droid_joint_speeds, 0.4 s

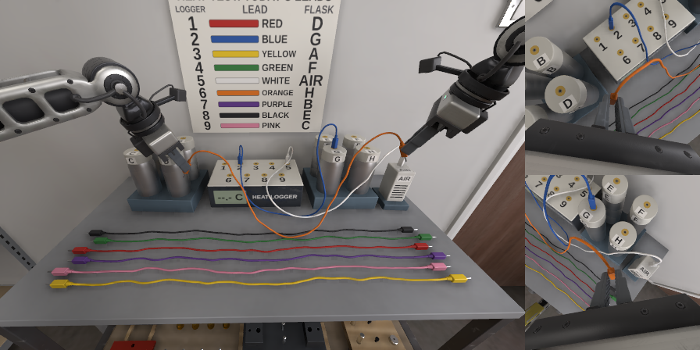R joints 111 64 -89 88 -80 85 -25, 517 -343 1020, 38 21 -90, 74 -66 16, 11. L joints 103 43 -89 91 -88 75 -5, 554 166 968, 37 -23 -90, -78 -61 -16, 11. Torso joints 297. Base. Head -3 31. Camera 130 -4 1193, 85 -4 -52, -4 -100 0

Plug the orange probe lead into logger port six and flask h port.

[-0.04, -0.13, -0.01, -0.39, 0.23, -0.52, 0.11, 1.00, -0.14, -0.26, 0.03, -0.28, -0.16, -0.62, 0.42, 1.00, -0.001, 0.000, 0.000, 0.000, 0.00, 0.00]
